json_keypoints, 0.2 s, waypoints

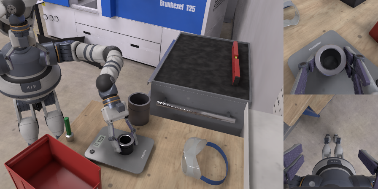R 280 25 210, 0 0 -100, 0 -100 0, 120. L 682 268 49, 70 5 -71, 7 -100 0, 59. Camera 1236 39 698, -72 37 -58, 43 90 3
{"right": {"points": [280.2, 24.4, 330.1, 280.3, 94.5, 210.1, 280.2, -45.5, 210.0]}, "left": {"points": [597.5, 261.4, 134.2, 684.9, 228.1, 49.3, 679.1, 306.9, 49.3]}}

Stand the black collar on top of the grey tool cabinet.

{"right": {"points": [280.1, 24.4, 330.2, 280.3, 94.5, 210.3, 280.2, -45.5, 210.1]}, "left": {"points": [597.5, 261.4, 136.9, 684.4, 235.2, 52.0, 679.7, 299.9, 51.9]}}
